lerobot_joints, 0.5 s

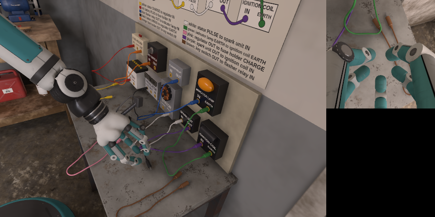R joints 43 10 126 122 -8 7, 457 -404 111, 39 -51 -77, -92 -21 -33, 35, tips 0 -25 146, 24 -8 147, 15 21 147, -15 21 146, -24 -8 147. Torso joints 563. Base. Camera 216 -711 553, 59 55 -59, 71 -70 5
{"j1.pos": 42.6, "j2.pos": 10.1, "j3.pos": 126.4, "j4.pos": 121.7, "j5.pos": -7.7, "j6.pos": 6.7, "grip.pos": 22, "thumb_x.pos": 0.0, "thumb_y.pos": -25.3, "thumb_z.pos": 146.5, "index_x.pos": 24.1, "index_y.pos": -7.8, "index_z.pos": 146.5, "middle_x.pos": 14.6, "middle_y.pos": 20.5, "middle_z.pos": 146.6, "ring_x.pos": -14.9, "ring_y.pos": 20.8, "ring_z.pos": 146.5, "little_x.pos": -23.9, "little_y.pos": -7.7, "little_z.pos": 147.0, "t1.pos": 562.5, "forward.pos": 0.0, "left.pos": 0.0, "turn_left.pos": 0.0}

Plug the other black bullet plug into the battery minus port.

{"j1.pos": 36.0, "j2.pos": 14.0, "j3.pos": 120.6, "j4.pos": 127.5, "j5.pos": -26.2, "j6.pos": 20.2, "grip.pos": 22, "thumb_x.pos": 0.0, "thumb_y.pos": -24.9, "thumb_z.pos": 146.5, "index_x.pos": 23.4, "index_y.pos": -7.4, "index_z.pos": 146.5, "middle_x.pos": 14.1, "middle_y.pos": 20.1, "middle_z.pos": 146.5, "ring_x.pos": -14.6, "ring_y.pos": 20.8, "ring_z.pos": 146.5, "little_x.pos": -24.0, "little_y.pos": -7.7, "little_z.pos": 147.0, "t1.pos": 562.6, "forward.pos": -0.1, "left.pos": 0.0, "turn_left.pos": 0.0}
